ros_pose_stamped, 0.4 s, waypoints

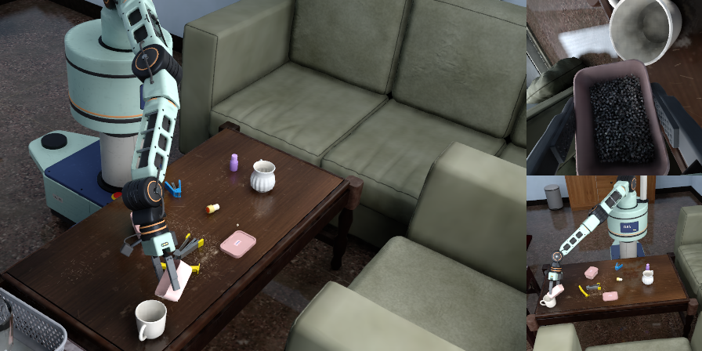R 689 -552 552, 55 -22 -81, -76 28 -59, 66. Camera 1422 -1424 1696, -41 71 -58, 83 56 9
pose: {position: {x: 0.6888, y: -0.5523, z: 0.5520}, orientation: {x: -0.541, y: 0.781, z: -0.258, w: 0.174}}
gripper: {position: 0.0660}

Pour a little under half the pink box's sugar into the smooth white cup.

pose: {position: {x: 0.6943, y: -0.5695, z: 0.5513}, orientation: {x: -0.398, y: 0.840, z: -0.282, w: 0.236}}
gripper: {position: 0.0570}
